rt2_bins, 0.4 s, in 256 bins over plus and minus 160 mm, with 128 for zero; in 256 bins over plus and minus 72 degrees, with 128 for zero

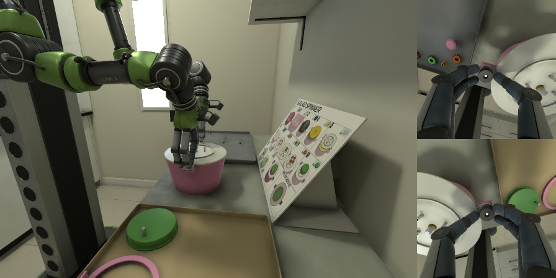R 555 -136 133, 0 -6 -100, -6 -100 6, 24, tips 0 -21 144, 12 19 146, -12 20 146. L 523 91 133, -3 5 -100, 33 -94 -6, 24, tips 0 21 144, 12 -20 146, -12 -21 146. Base. Camera 727 -580 336, -24 93 -29, 97 25 -1

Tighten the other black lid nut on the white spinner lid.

0 127 128 127 128 128 184 206 128 127 128 128 130 128 128 128 128 129 129 128 129 128 183 195 128 129 128 128 127 129 128 126 129 128 128 128
